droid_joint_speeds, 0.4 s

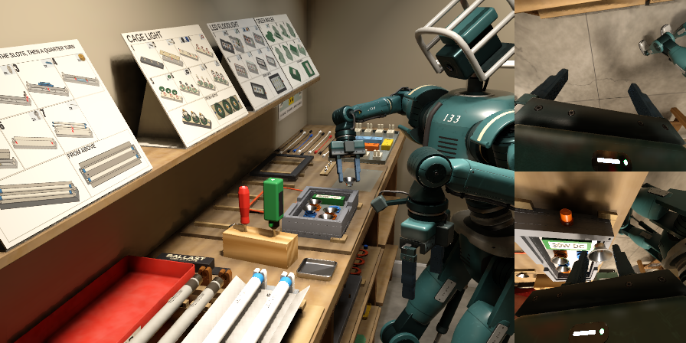R joints 99 108 -104 135 -72 73 119, 261 -310 109, 5 47 -88, -100 10 -1, 44. L joints 71 80 -55 89 -94 106 -42, 406 517 183, -1 0 -100, -75 -66 0, 110. Torso joints 407. Base. Camera 854 1396 675, -16 -94 -29, -98 18 -2

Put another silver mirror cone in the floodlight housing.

[-0.14, -1.19, -0.06, -0.56, 0.26, -0.15, -0.47, 0.69, 0.00, 0.01, 0.00, 0.01, 0.00, 0.00, 0.00, 0.00, 0.000, 0.000, 0.000, 0.000]
